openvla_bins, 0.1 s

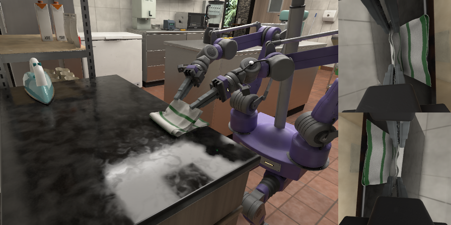R 34 -51 785, -51 76 -39, -43 -62 -65, 9. L 83 -17 717, -82 54 -15, 35 70 62, 3. Camera 1140, 4 -91 -42

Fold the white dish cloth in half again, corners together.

130 128 130 128 128 128 22 130 127 129 128 128 128 12
